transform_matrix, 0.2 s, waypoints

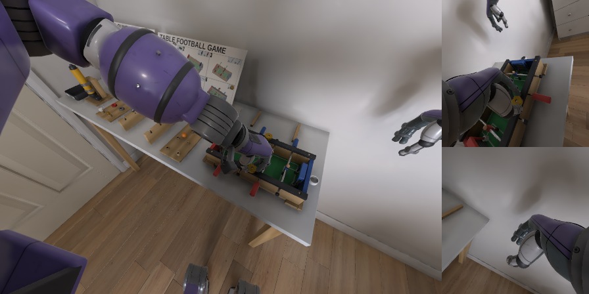R 541 -393 930, 0 0 -100, 96 -27 0, 34, tips 15 22 124, 23 72 126, 6 72 126, -10 40 66. L 414 -15 861, 0 1 -100, -52 85 0, 17, tips 14 -31 123, 24 -63 125, 5 -63 124, -10 -41 59. Base. Head 14 52. Camera 179 19 1235, 60 15 -78, 25 -97 0
right matrix: 0.270 0.963 -0.003 0.541 0.963 -0.270 0.001 -0.393 0.000 -0.003 -1.000 0.930; gripper: 0.034; thumb: 0.015 0.022 0.124; index: 0.023 0.072 0.126; middle: 0.006 0.072 0.126; ring: -0.010 0.040 0.066
left matrix: -0.853 -0.522 0.004 0.414 -0.522 0.853 0.006 -0.015 -0.006 0.003 -1.000 0.861; gripper: 0.017; thumb: 0.014 -0.031 0.123; index: 0.024 -0.063 0.125; middle: 0.005 -0.063 0.124; ring: -0.010 -0.041 0.059
base: 0.000 0.000 0.000
head: 0.248 0.901

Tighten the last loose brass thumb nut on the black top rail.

right matrix: 0.271 0.963 -0.003 0.541 0.963 -0.271 0.001 -0.393 0.000 -0.003 -1.000 0.930; thumb: 0.015 0.023 0.124; index: 0.023 0.071 0.125; middle: 0.006 0.072 0.125
left matrix: -0.879 -0.476 -0.003 0.414 -0.476 0.879 -0.005 -0.017 0.005 -0.003 -1.000 0.862; gripper: 0.018; thumb: 0.014 -0.030 0.123; index: 0.024 -0.064 0.125; middle: 0.006 -0.065 0.124; ring: -0.010 -0.041 0.061
